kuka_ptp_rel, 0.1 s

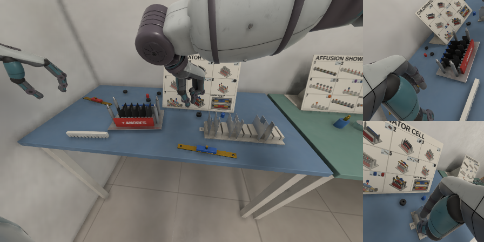R joints 152 8 -100 108 80 -100 123, 650 150 171, 4 -4 -100, 88 -46 6, 0, tips 21 44 153, 24 73 155, 9 54 93. L joints 22 65 62 110 88 -103 -12, 470 661 206, 0 0 -100, -97 26 0, 50, tips 22 -23 153, 30 -93 154, 6 -93 154. Torso joints 281. Camera 256 31 419, 71 28 -65, 37 -93 0

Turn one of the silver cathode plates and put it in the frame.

R: PTP_REL {A1 0.22, A2 -0.33, A3 -0.54, A4 -0.96, A5 1.62, A6 -1.35, A7 2.75}
L: PTP_REL {A1 0.01, A2 0.09, A3 -0.11, A4 -0.09, A5 0.01, A6 0.08, A7 0.01}
L: GRIP(50.2)
